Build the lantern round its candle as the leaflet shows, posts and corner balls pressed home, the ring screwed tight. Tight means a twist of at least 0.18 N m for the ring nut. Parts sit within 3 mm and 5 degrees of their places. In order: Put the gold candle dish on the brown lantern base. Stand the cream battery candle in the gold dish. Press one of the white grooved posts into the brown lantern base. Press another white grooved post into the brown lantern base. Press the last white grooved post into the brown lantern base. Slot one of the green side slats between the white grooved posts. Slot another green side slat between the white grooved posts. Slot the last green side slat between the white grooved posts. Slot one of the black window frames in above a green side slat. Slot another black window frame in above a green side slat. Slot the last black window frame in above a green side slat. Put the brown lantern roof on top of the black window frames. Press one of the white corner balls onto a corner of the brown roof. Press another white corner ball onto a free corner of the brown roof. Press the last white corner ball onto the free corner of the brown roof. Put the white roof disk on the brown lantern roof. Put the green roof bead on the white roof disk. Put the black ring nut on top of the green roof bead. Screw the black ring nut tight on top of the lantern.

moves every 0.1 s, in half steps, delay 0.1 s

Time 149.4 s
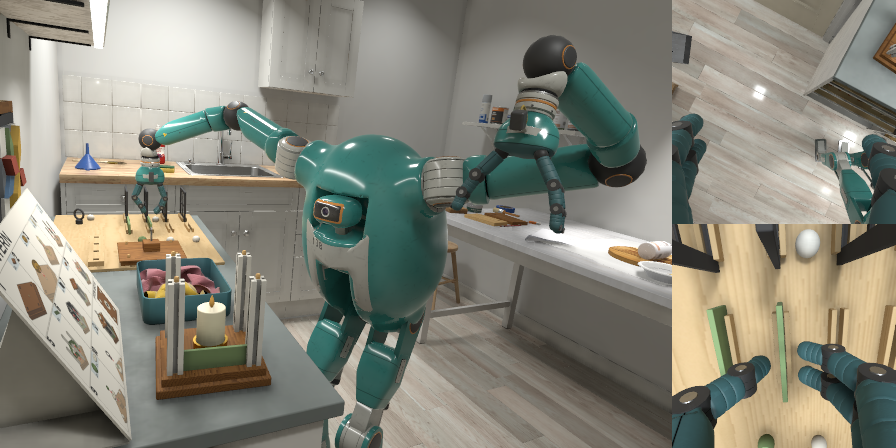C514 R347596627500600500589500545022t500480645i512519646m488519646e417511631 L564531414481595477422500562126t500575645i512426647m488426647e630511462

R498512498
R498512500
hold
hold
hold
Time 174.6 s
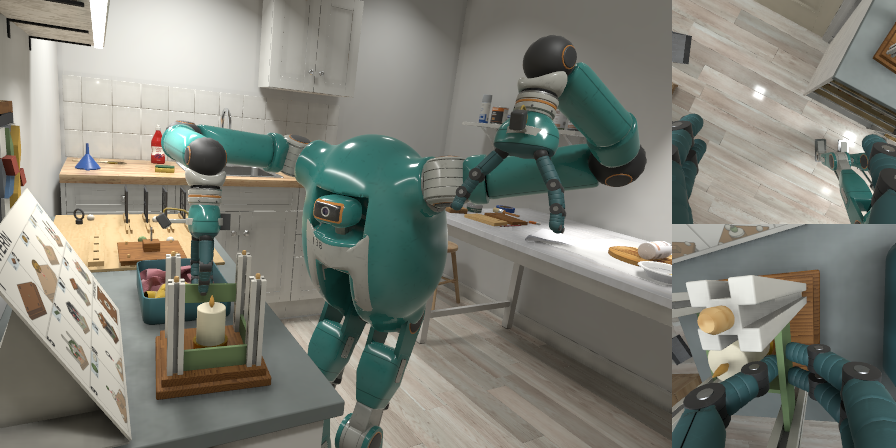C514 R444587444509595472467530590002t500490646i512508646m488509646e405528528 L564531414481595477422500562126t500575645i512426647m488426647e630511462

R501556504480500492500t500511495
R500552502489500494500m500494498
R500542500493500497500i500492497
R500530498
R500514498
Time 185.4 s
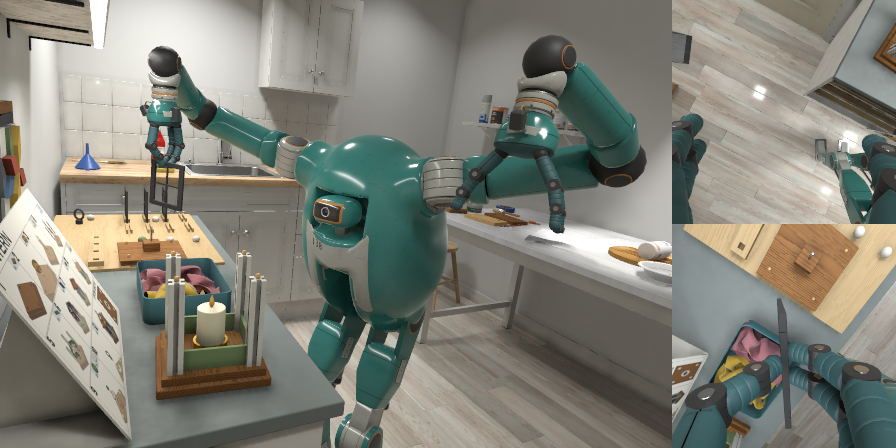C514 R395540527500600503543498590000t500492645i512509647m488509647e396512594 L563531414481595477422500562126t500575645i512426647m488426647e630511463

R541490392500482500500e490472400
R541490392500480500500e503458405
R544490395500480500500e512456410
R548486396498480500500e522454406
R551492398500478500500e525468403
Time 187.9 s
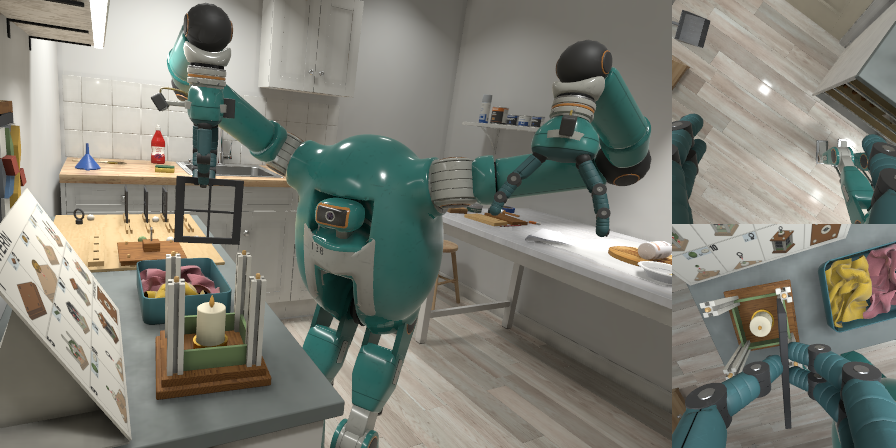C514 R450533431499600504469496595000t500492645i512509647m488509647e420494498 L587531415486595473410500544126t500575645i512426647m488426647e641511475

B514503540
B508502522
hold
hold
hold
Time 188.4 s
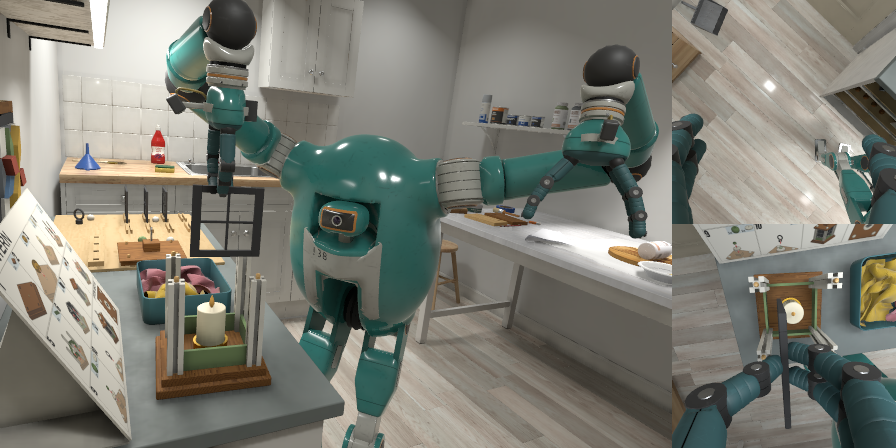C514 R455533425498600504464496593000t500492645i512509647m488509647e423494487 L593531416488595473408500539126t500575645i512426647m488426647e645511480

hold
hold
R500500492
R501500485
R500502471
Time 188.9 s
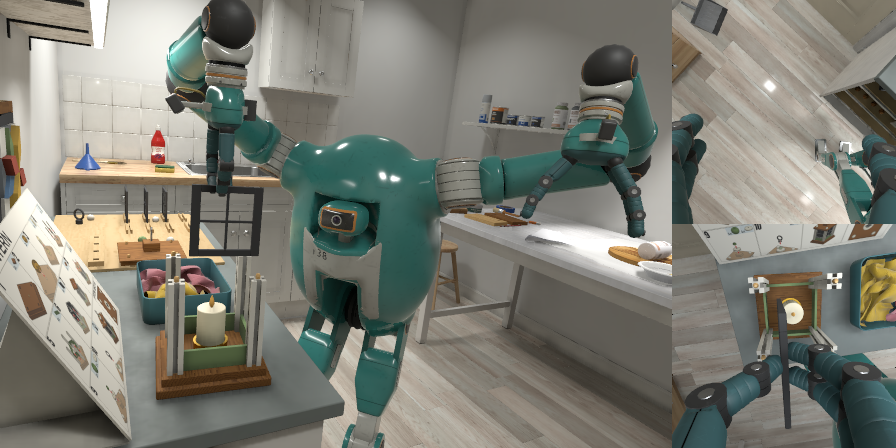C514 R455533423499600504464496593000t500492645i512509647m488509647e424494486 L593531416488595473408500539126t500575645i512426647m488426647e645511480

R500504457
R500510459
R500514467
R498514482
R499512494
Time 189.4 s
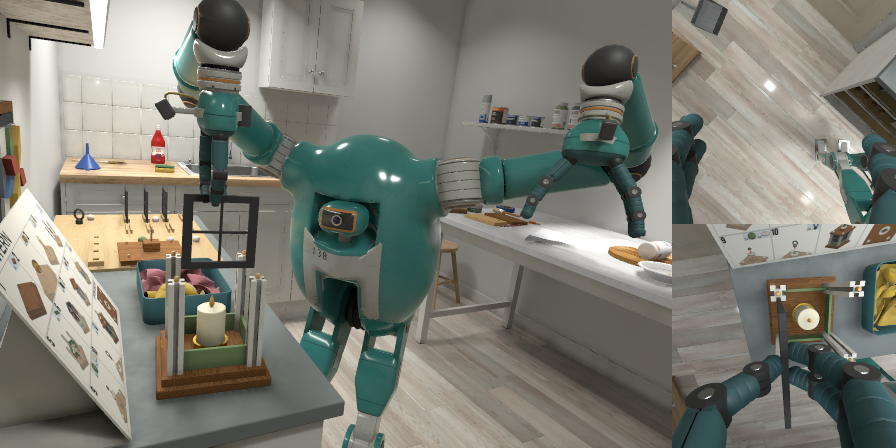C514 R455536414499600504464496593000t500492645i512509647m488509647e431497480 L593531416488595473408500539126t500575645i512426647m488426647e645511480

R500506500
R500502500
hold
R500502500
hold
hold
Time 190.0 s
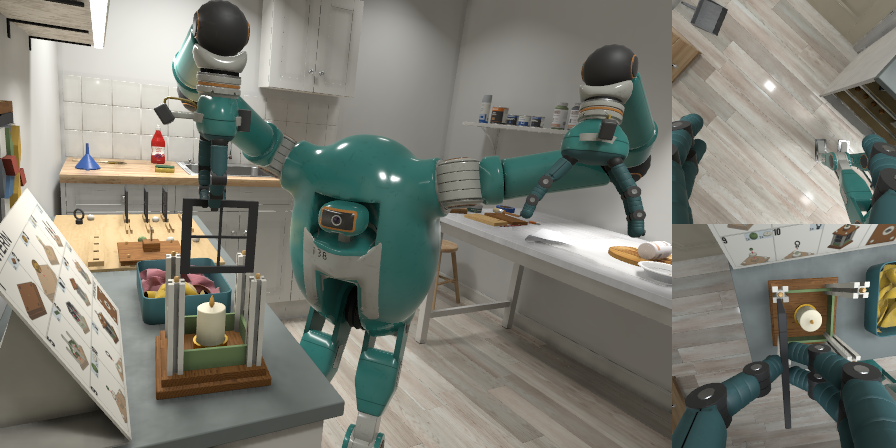C514 R455537414499600504464496593000t500492645i512509647m488509647e431497480 L593531416488595473408500539126t500575645i512426647m488426647e645511480

hold
R498502500504500497500
R494506499507500493500
R493510497506500491500
R495510497503500493500
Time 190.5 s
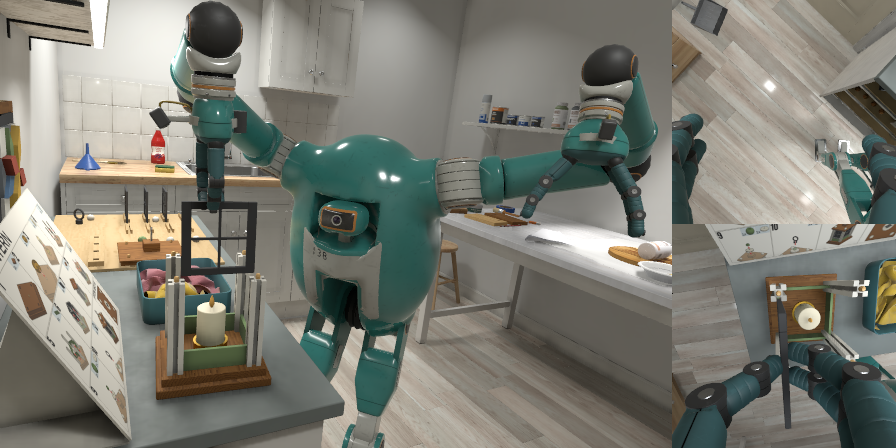C514 R454539414503600507464495593000t500492645i512509647m488509647e431499479 L593531416488595473408500539126t500575645i512426647m488426647e645511480

R498510500
R500510502
R498506500
R498504498
R502504500499500504500
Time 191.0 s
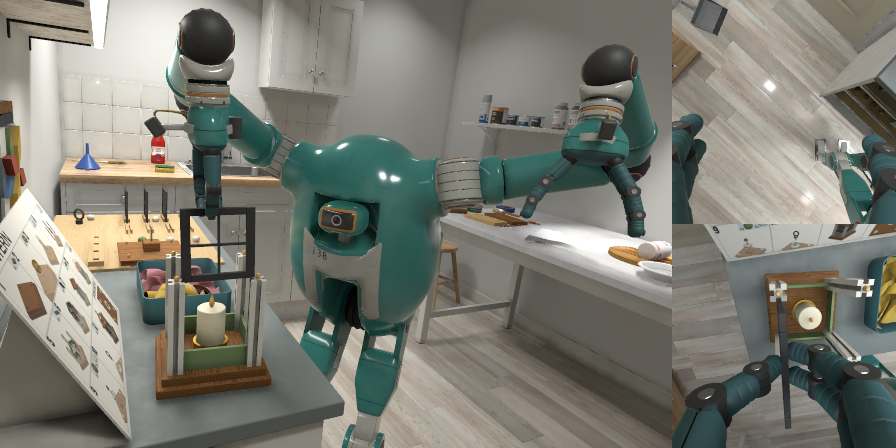C514 R454541414504600507463495593000t500492645i512509647m488509647e430500479 L593531416488595473408500539126t500575645i512426647m488426647e645511480

R509506502498500509500
R509506504497500507500
R505508503
R502506502
hold
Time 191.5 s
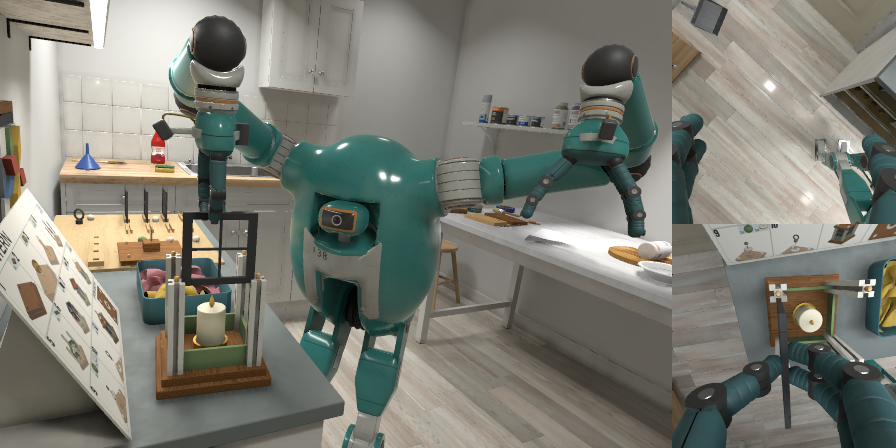C514 R455542415500600506463495593000t500492645i512509646m488509647e429500479 L593531416488595473408500539126t500575645i512426647m488426647e645511480

R500500500
R500500500
R500502500500500502500
R500510500
R500522500500500500500
R500540500
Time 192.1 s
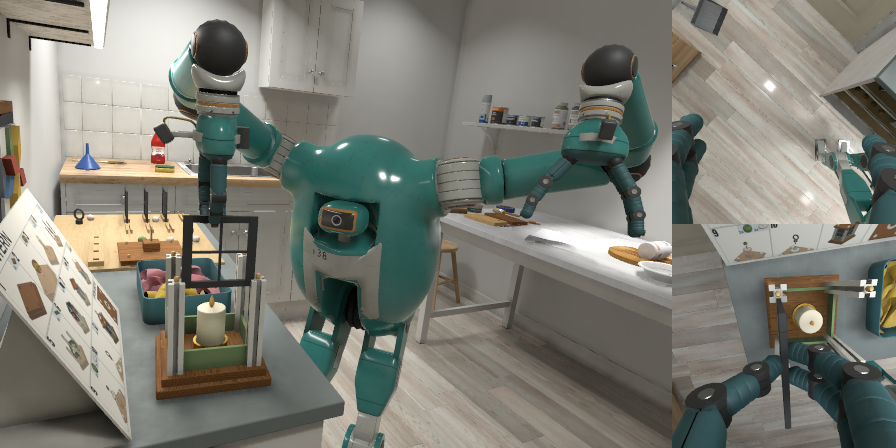C514 R455545415499600506464494593000t500492645i512509647m488509647e428501479 L593531416488595473408500539126t500575645i512426647m488426647e645511480

R500554500
R500562498
R498562498
R498562500
R498562502
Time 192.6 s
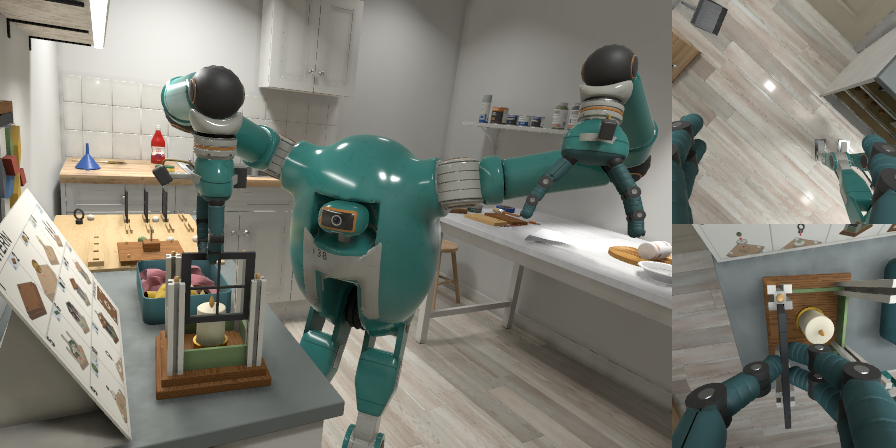C514 R455561414499600506464494593000t500492645i512509647m488509647e424508479 L593531416488595473408500539126t500575645i512426647m488426647e645511480

R500550500
R500536500
R500518500m500481490
R500506500
hold
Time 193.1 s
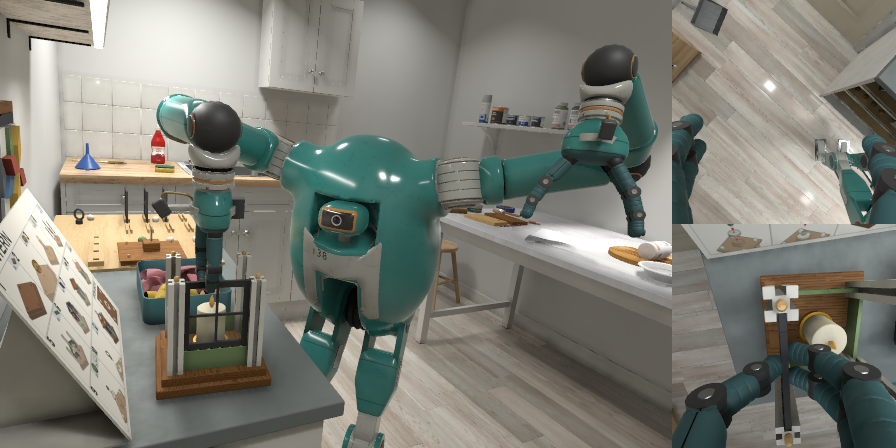C514 R455569414499600506464494593000t500492645i512509647m488509647e422512478 L593531416488595473408500539126t500575645i512426647m488426647e645511480

hold
Rt500512494i500490496m500488495
R500498500t500502499i500498499m500498499
R500496500t500499500i500501500m500501500
R500494500t500498500i500503500m500503500
R500488500t500497500i500503500m500503500
R498480502t500494500i500506500m500506500
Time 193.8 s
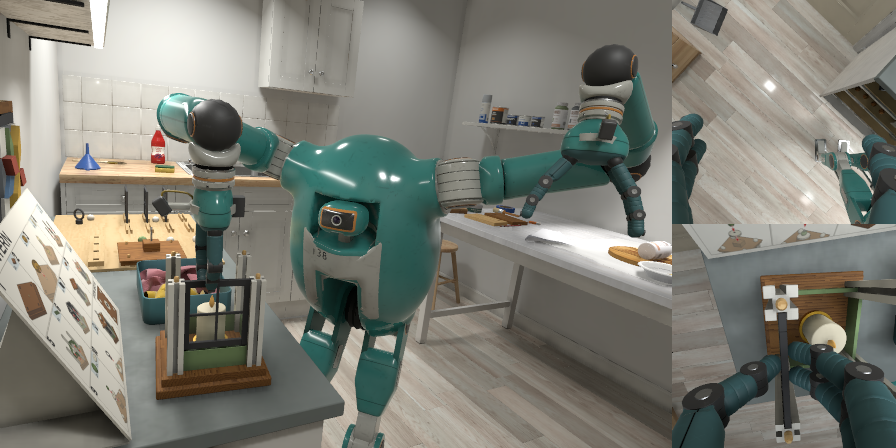C514 R455568414499600506463494593006t500489646i512512647m488512647e423511478 L593531416488595473408500539126t500575645i512426647m488426647e645511480

R494468511500502500500t500491500i500508500m500508500
R484460524500504500500i500506500
R465468548500508500500
R447480570500514500500e431472563
R435488584500516500500e422478577
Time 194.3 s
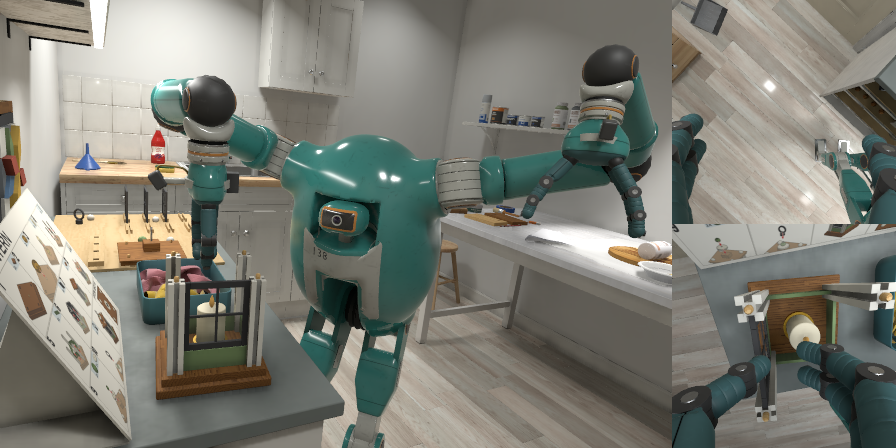C514 R448560424499600505470495595022t500480646i512519647m488519647e413506487 L593531416488595473408500539126t500575645i512426647m488426647e645511480

R433490591498518500500e421486585
R433494593500518502500e428492590
R431498593500518502500e437492594
R431500592500518500500
R431506593502518500500
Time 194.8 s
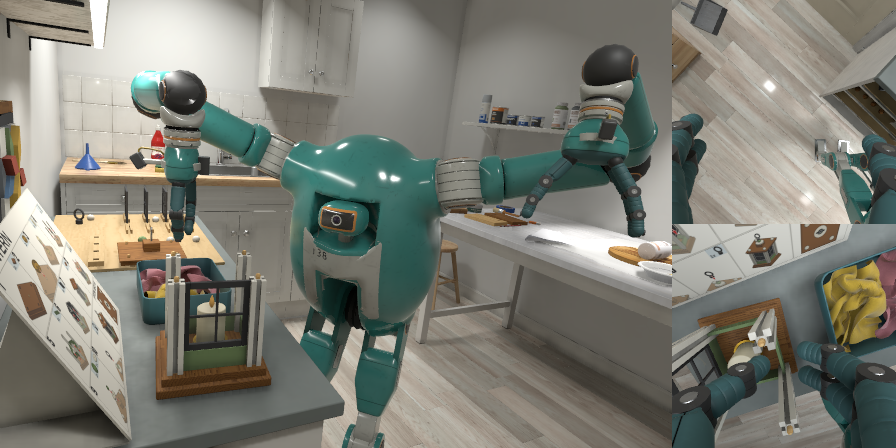C514 R429559450499600504486496599022t500480646i512519647m488519647e394503513 L593531416488595473408500539126t500575645i512426647m488426647e645511480

R431508592502518500500
R433512591500518500500
R433510591500518502500
R431510592500518502500
R431510592500518500500
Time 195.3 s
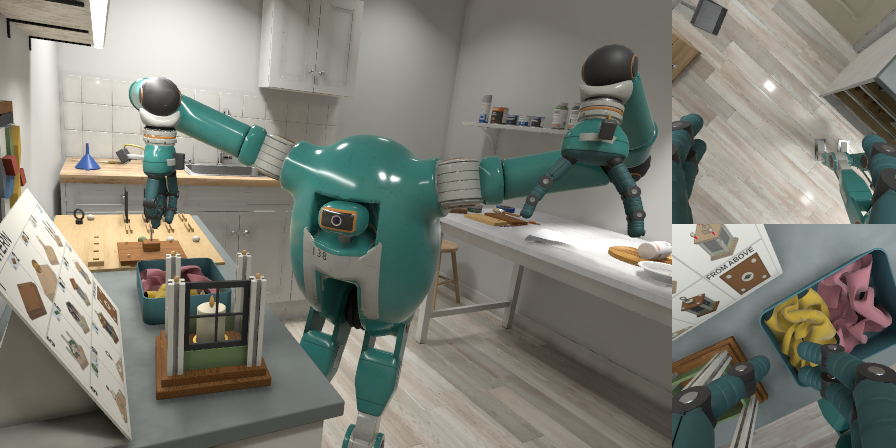C514 R411562475499600503503497600022t500480646i512519647m488519647e385506543 L593531416488595473408500539126t500575645i512426647m488426647e645511480

R431512592500518500500
R433512591500518502500
R433512591500518502500
R431510592500516500500
R430508590500516500500
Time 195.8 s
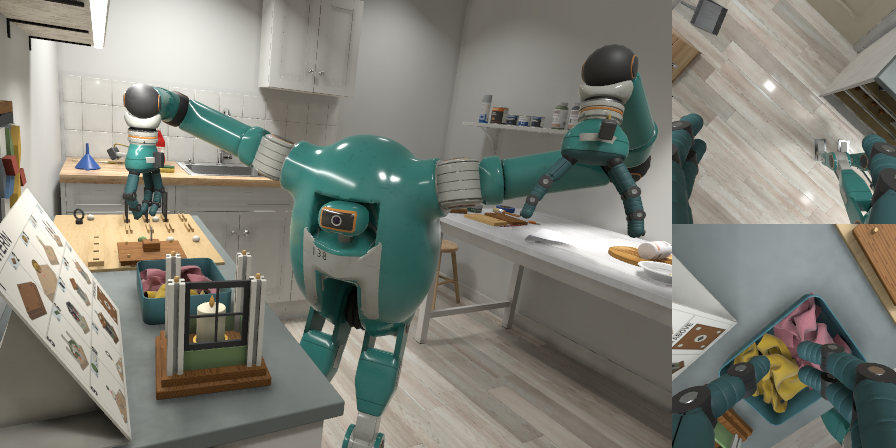C514 R392565500500600502520498598022t500480646i512519647m488519647e389510574 L593531416488595473408500539126t500575645i512426647m488426647e645511480

R430508590500518500500e534516585
R430510590500518502500e533520575
R431510592500518502500
R431510593500518500500
R431510593500518500500
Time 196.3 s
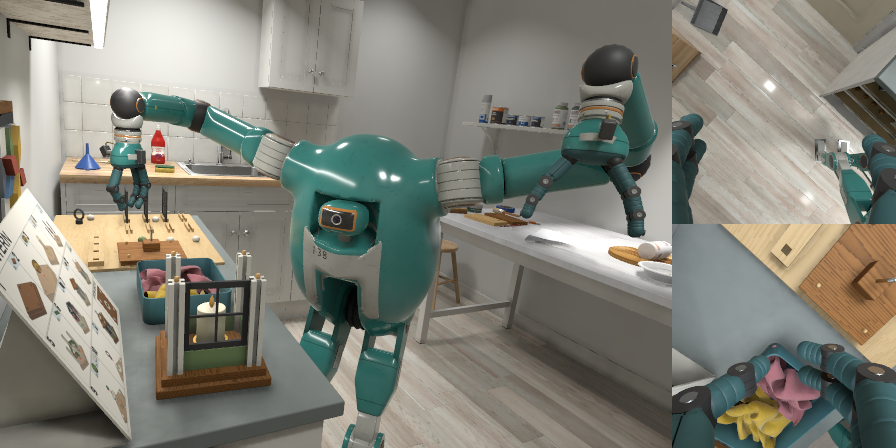C514 R371568528500600501538499593022t500480646i512519647m488519647e399514594 L593531416488595473408500539126t500575645i512426647m488426647e645510480

R431510592500518502500e533510542
R431512592500518502500e527512533
R430512590500518500500e524508526
R431512592500518502500e518504519
R433510591500518502500e513502512
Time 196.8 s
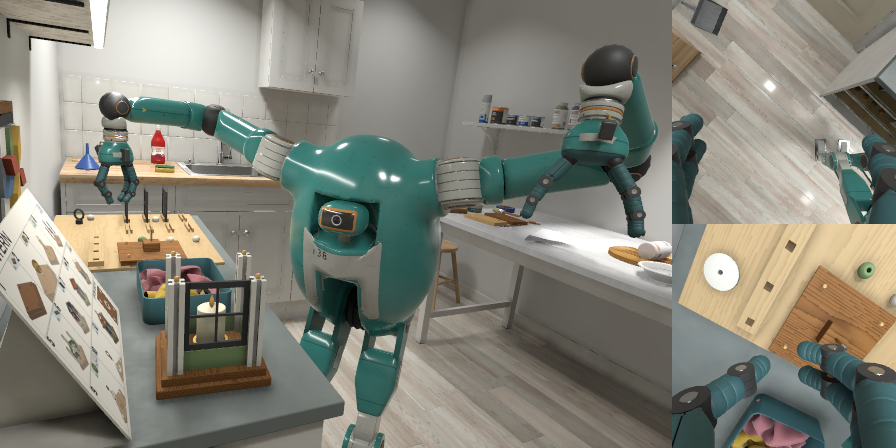C514 R354571551500600501552499586022t500480646i512519647m488519647e407516603 L593531416488595473408500539126t500575645i512426647m488426647e645511480

R431510592500518502500e506502507
R431510592500518502500e498502498
R433510591500518500500e493502493
R433510591500518500500e485502485
R434508587500516502500e477502478
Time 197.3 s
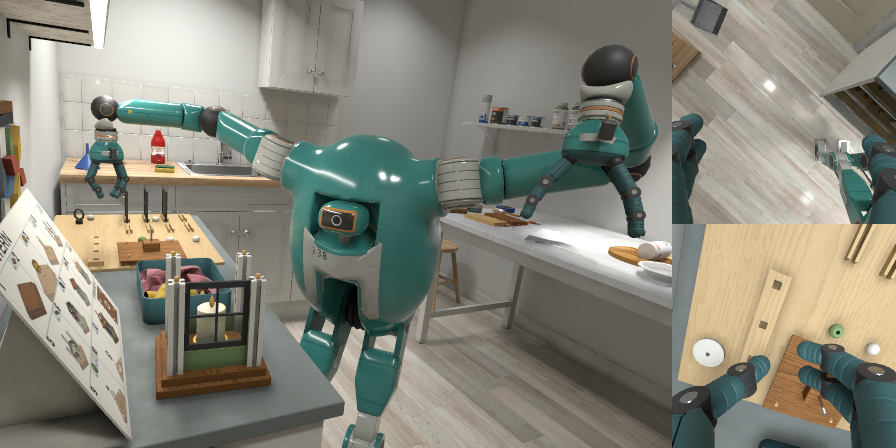C514 R335573576501600500566499575022t500480646i512519647m488519647e405517602 L593531416488595473408500539126t500575645i512426647m488426647e645511480

R437510582500516502500e471504469
R446510568500514502500e469506466
R456508554500510502500
R470504535500506502500
R484502520500504502500
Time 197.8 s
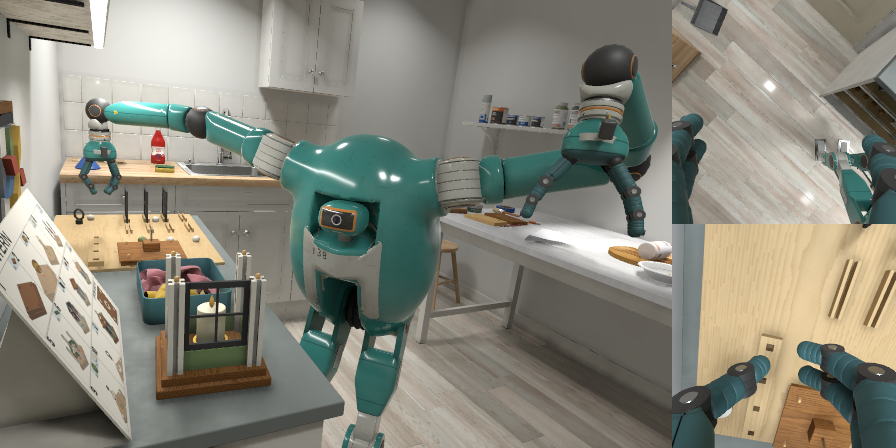C514 R323575594500600499574500568022t500480646i512519647m488519647e397518593 L593531416488595473408500539126t500575645i512426647m488426647e645511480

R492502510
R496500503
hold
hold
B499500499
B494497489
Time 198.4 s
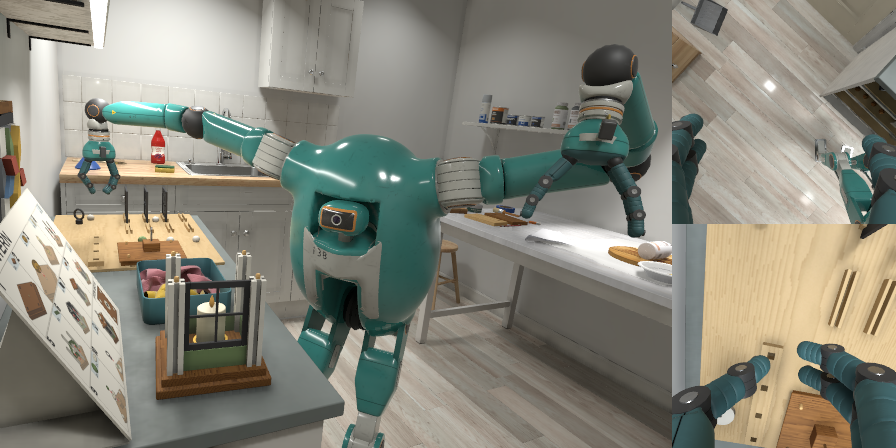C514 R322575595500600500574501567022t500480646i512519647m488519647e397518592 L593531416488595473408500539126t500575645i512426647m488426647e645511480

B485493473
B476488456
B469485444
B466485440
B469486444
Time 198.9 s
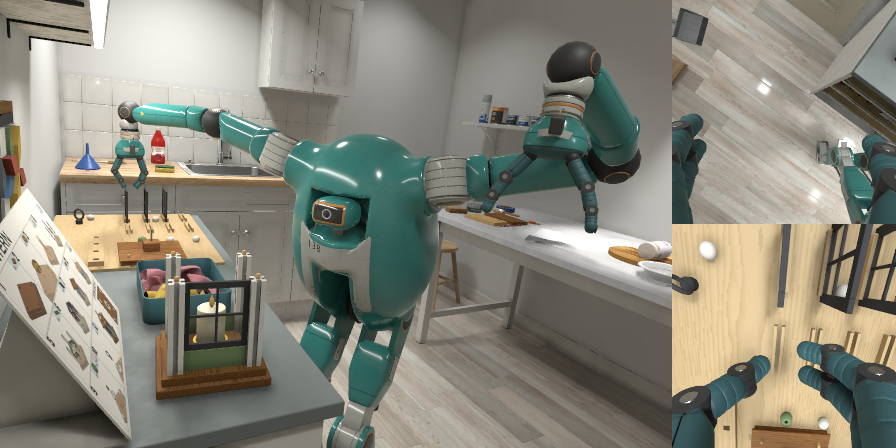C514 R334576642500600500584500554022t500480646i512519647m488519647e408518626 L572531421484595475416500554126t500575645i512426647m488426647e634511475

B475489454
B484493470
B494497488
hold
hold
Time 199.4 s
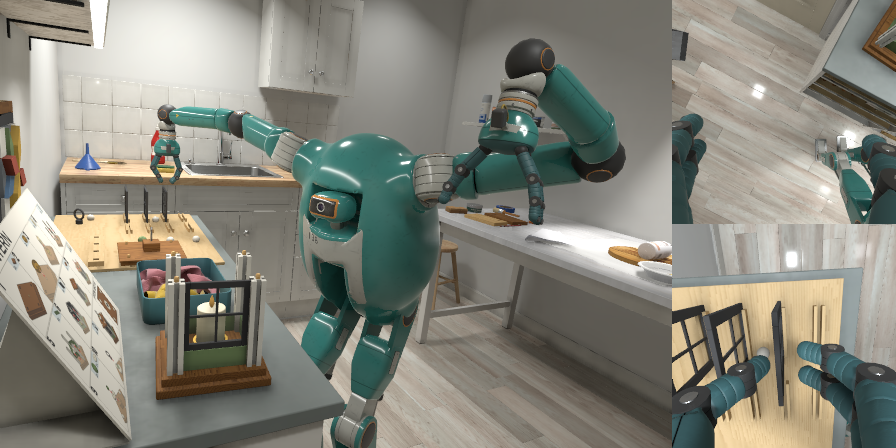C514 R345576668499600499589501545022t500480646i512519647m488519647e417518645 L561531425481595477422500562126t500575645i512426647m488426647e627511473

hold
hold
hold
hold
hold
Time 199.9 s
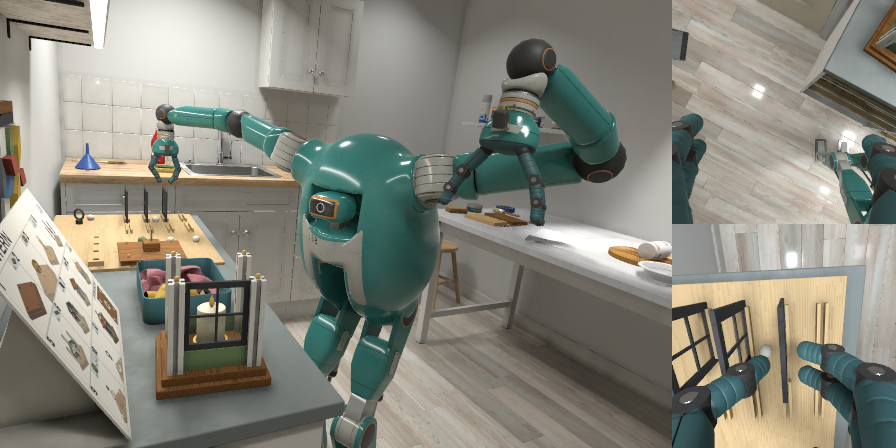C514 R345575667499600500589501545022t500480646i512519647m488519647e417518645 L561531424481595477421500562126t500575645i512426647m488426647e627511473

hold
hold
R498502500
R498504500
R498508500
R498508500
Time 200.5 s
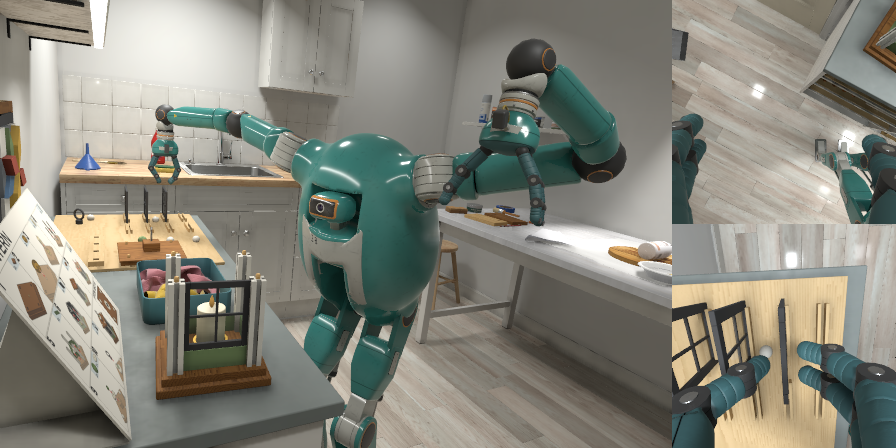C514 R345576667499600500589501545022t500480646i512519647m488519647e416518645 L561531424481595477421500562126t500575645i512426647m488426647e627511473

R500506500
R500502500
hold
hold
R500506500500500498500
R502514500
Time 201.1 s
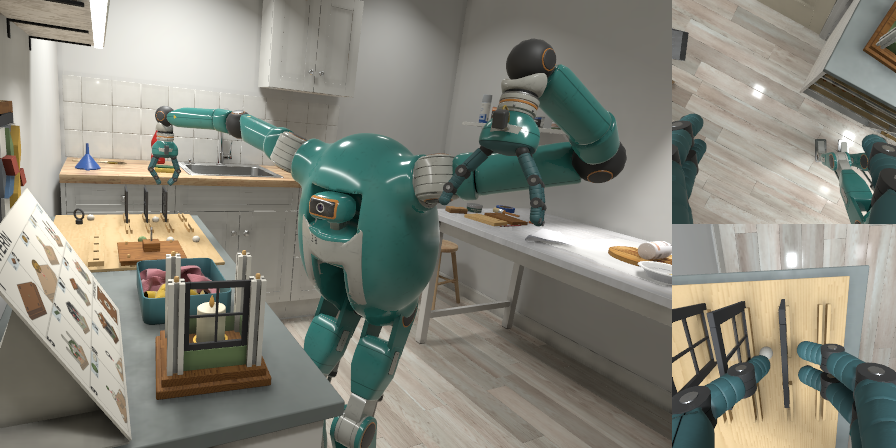C514 R345577667500600500589500545022t500480646i512519647m488519647e416519644 L561531424481595477421500562126t500575645i512426647m488426647e627511473

R502522498
R500528498
R500526500
R500516500
R500508500
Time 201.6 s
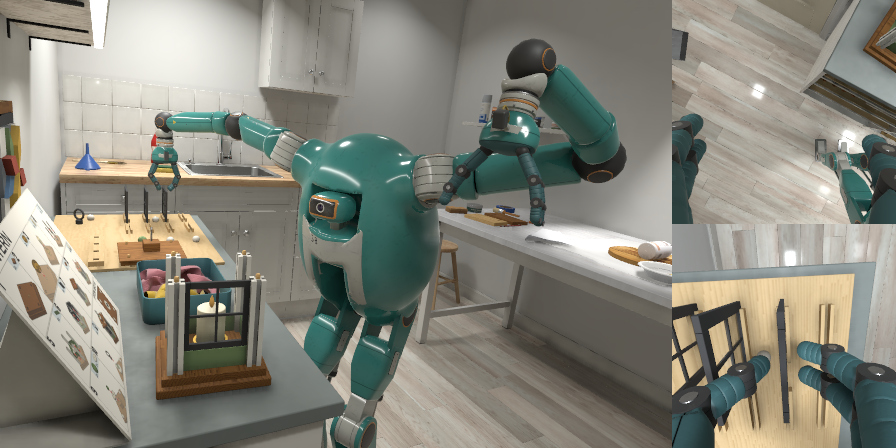C514 R345583667500600500589500545022t500480646i512519647m488519647e416520645 L561531424481595477422500562126t500575645i512426647m488426647e627511473

hold
R500500500
hold
Rt500505500i500495500m500495500
Rt500506500i500494500m500494500
Rm500494500
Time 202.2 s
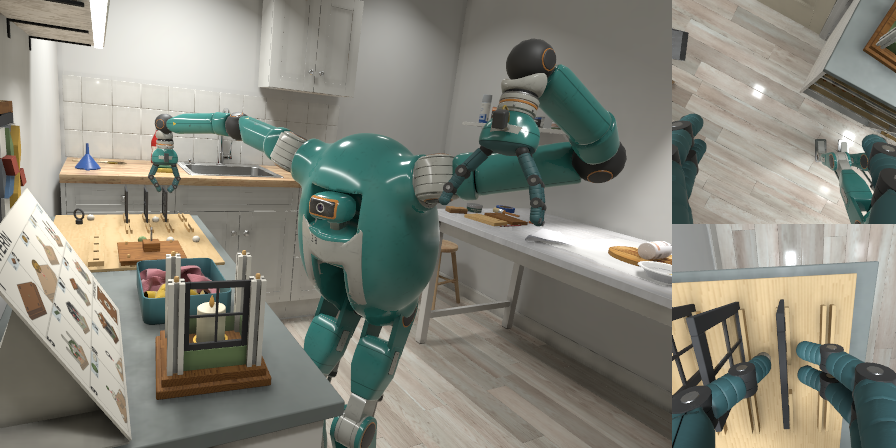C514 R345584667500600500589500545016t500483646i512516647m488516647e416520645 L561531424481595477421500562126t500575645i512426647m488426647e627511473

Rt500506500i500494500m500494500
Rt500506500i500494500m500494500
Rt500506500i500494500m500494500
Rt500506500i500494500m500494500
Rt500502499i500498499m500498499
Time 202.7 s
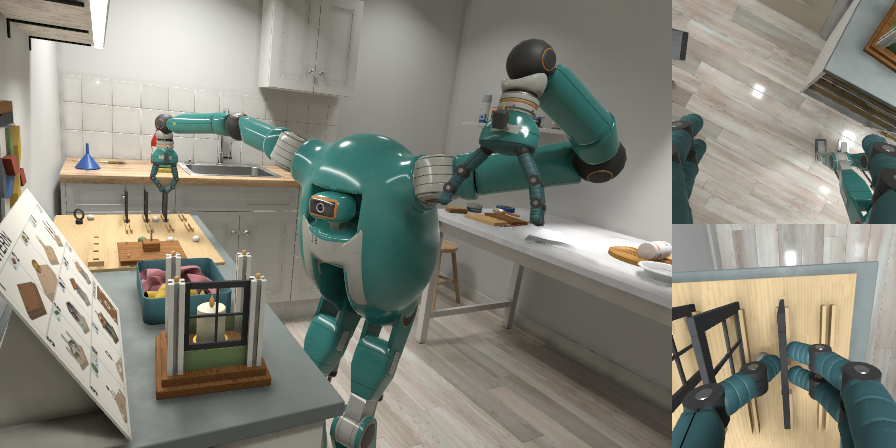C514 R345584667500600500589500545003t500490647i512509648m488509648e416520645 L561531424481595477421500562126t500575645i512426647m488426647e627511473

Rt500509495i500492496m500493496
Rt500517490i500487493m500487493
Rt500522488i500483492m500483492
hold
R500498500t500520489i500484492
R500490500
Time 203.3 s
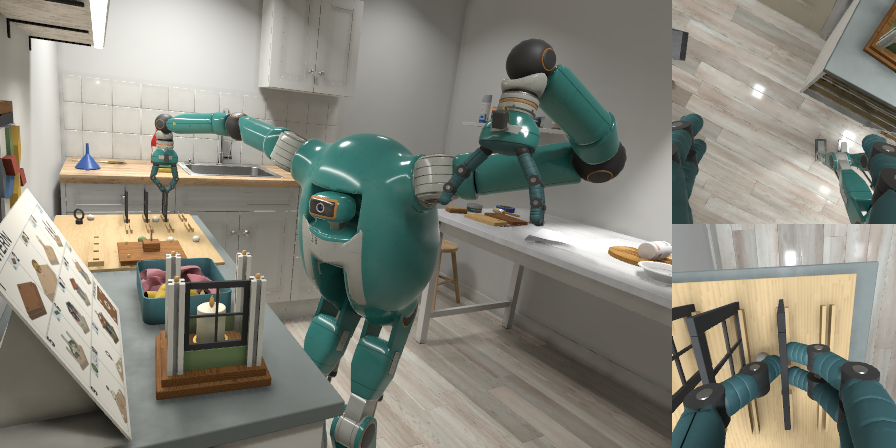C514 R345584667500600500589500545000t500491645i512508647m488508646e416520645 L561531424481595477421500562126t500575645i512426647m488426647e627511473

R500478498
R502460491
R506448478500502500500
R518456449e533486524
R531466420500504498500e545492532
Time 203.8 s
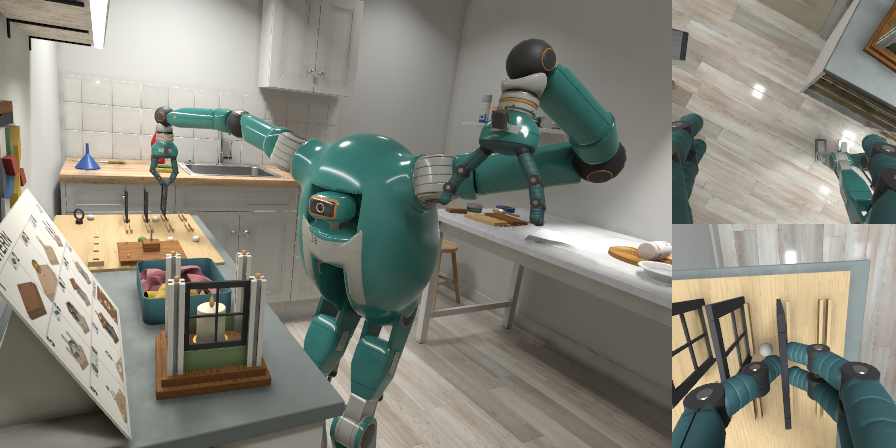C514 R346575664500600500590500544000t500491645i512508646m488508647e420517647 L561531424481595477421500562126t500575645i512426647m488426647e627511473

R536472403500506500500e542492528
R535476393500506500500e533494520
R537478389500506498500
R537480390497506496500
R537480390497506496500
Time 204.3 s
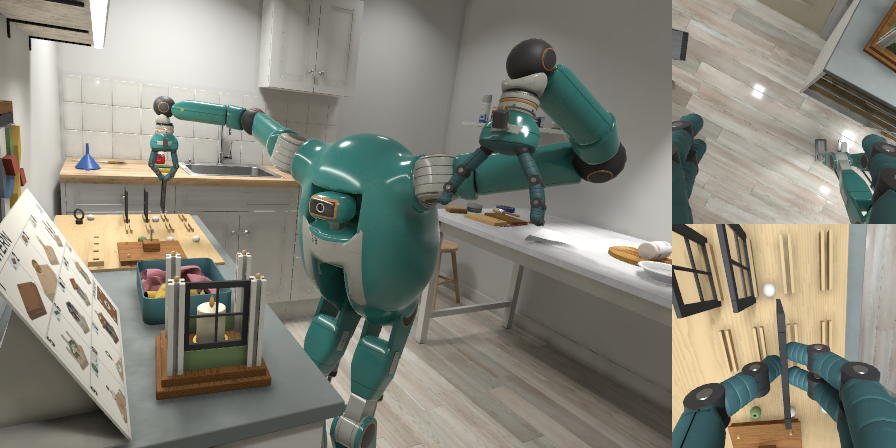C514 R355568636500600501592500540000t500491645i512508646m488508647e428514652 L561531424481595477421500562126t500575645i512426647m488426647e627511473

R537478389500506498500e493498495
R537478389500506498500e484500491
R537480390498506498500e479498486
R539480390498506498500e471494479
R539478390e466494474
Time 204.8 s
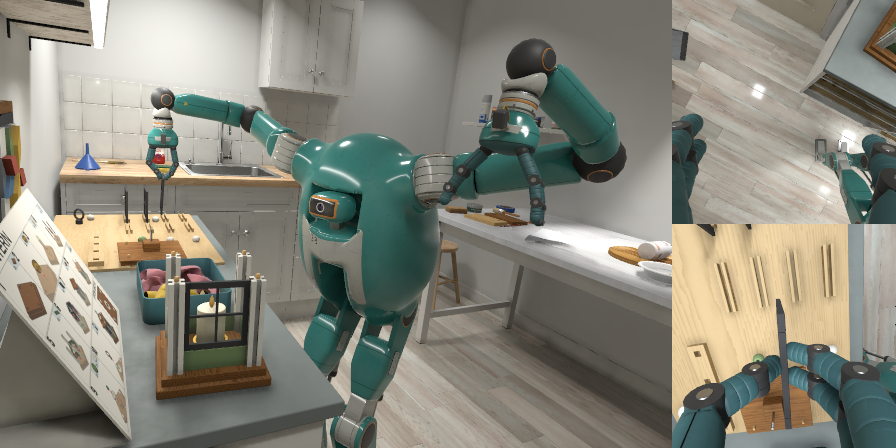C514 R366562606501600500594499535000t500491645i512508646m488508647e424513649 L561531424481595477421500562126t500575645i512426647m488426647e627511473

R539476390500504498500e459492468
R539478390499506496500e453492459
R537476390498506498500
R537476390498506498500
R539476390500506498500
